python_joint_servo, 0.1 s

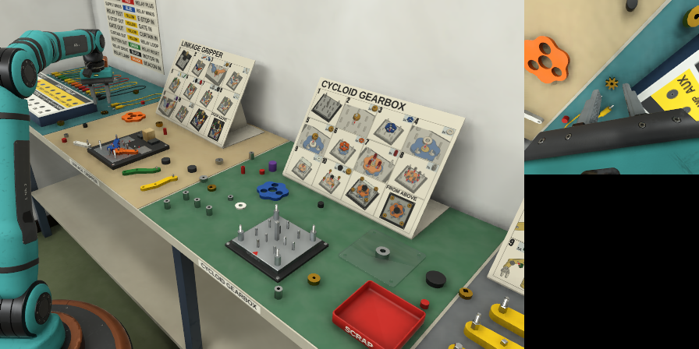R joints -25 20 80 0 80 -14, 784 342 906, 0 0 -100, -63 77 0, 40. Base. Camera -370 -927 1498, 77 39 -50, 45 -89 0
arm.servo_j([-0.443, 0.352, 1.389, -0.004, 1.396, -0.242])
arm.gripper.move(0.040)
base.move(0.000, 0.000, 0.000)

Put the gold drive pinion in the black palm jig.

arm.servo_j([-0.443, 0.355, 1.387, -0.005, 1.398, -0.079])
